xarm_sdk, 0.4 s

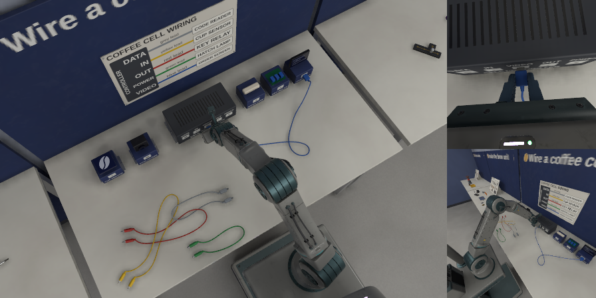R 695 60 48, 53 0 -85, 1 -100 0, 20. Base. Camera 120 313 1441, 32 -17 -93, -49 -87 -1
arm.set_servo_cartesian([695.1, 59.9, 47.6, -179.9, -31.9, 0.3])
arm.set_gripper_position(154)
base.move(0.0, 0.0, 0.0)

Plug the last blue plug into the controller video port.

arm.set_servo_cartesian([709.5, 60.7, 47.2, -179.9, -33.2, 0.3])
arm.set_gripper_position(83)
base.move(0.1, 0.0, 0.0)
